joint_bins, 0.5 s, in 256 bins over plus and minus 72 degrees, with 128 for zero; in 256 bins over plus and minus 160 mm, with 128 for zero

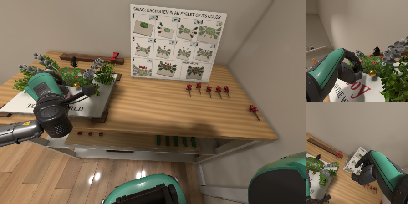R joints 153 -3 -87 60 88 -107 78, 522 74 1196, 9 -2 -100, 93 -35 9, 10, tips 15 29 124, 15 65 125, 6 44 74, -10 40 66, -21 39 59. L joints 96 61 -103 133 -12 -98 120, 571 234 866, 74 17 -65, -51 -48 -71, 25, tips 14 -28 124, 24 -64 125, 6 -72 125, -10 -43 56, -22 -42 51. Torso joints 130. Base. Head -14 36. Camera 205 -21 1155, 59 -20 -79, -23 -97 7

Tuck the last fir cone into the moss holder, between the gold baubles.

128 128 128 128 128 128 128 28 128 128 128 128 128 128 128 128 128 128 128 128 128 128 128 127 127 128 126 127 129 129 28 128 128 128 128 128 128 128 128 128 128 128 128 128 128 128 128 128 128 128 128 128
